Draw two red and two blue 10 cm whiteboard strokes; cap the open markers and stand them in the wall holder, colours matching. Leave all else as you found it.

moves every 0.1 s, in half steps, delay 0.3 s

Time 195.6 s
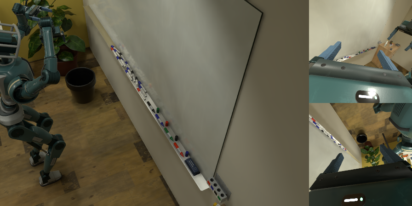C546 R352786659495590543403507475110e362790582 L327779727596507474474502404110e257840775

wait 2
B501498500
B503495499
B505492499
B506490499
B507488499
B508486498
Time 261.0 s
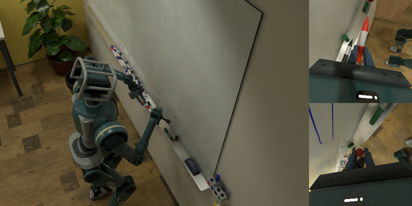C546 R514908613507578562466561428023e477911531 L494914647553575460422525443018e394855691

R491488496511512515500e492504488 L510500480
R494494498505504508500
hold
R502500501500500500500
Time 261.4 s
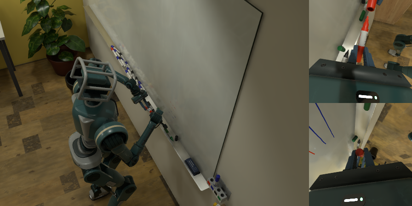C546 R511903612503569572445562443023e471913530 L498914639553574460422525442018e401857691

hold
R500502500
R498504506
R498508512501498503500
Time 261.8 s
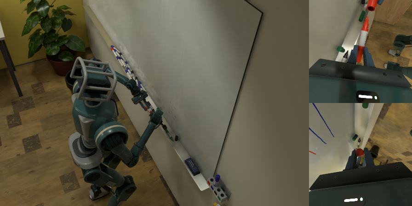C546 R511903612502568573444561444023e471913530 L498914638553574460422525442018e401858691

R495512519503498503500
R493514525504498501500
R487516527e503500497
R485512528e514498490
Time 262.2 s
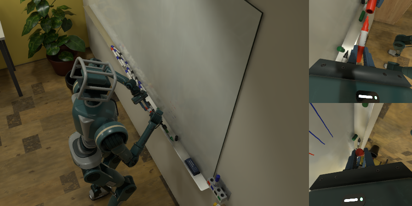C546 R511905614501568574444561444023e470913531 L498914638553574460422525442018e401858691

R486510525e510498495
R488508521
R488508519
R492508516
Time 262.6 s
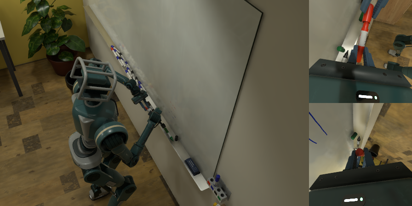C546 R508908620500567574444561444023e471912530 L498914639553575460422525442018e401858691

R492506514
R494504510
R497500503
R502498494
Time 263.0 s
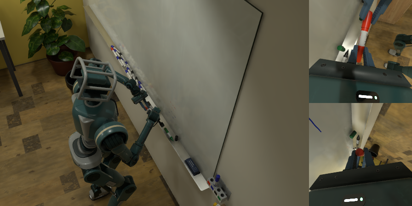C546 R506909622500567574444561444023e470912532 L498914639553575461422525442018e401857691

R505496491
R507496492
hold
R503498497
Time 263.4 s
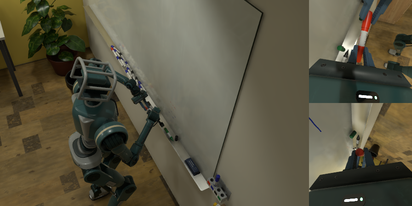C546 R506908621500567574444561444023e471912531 L498914639553575460422525443018e401858691

hold
hold
L497502501502500501515
L497502501502500501509
hold
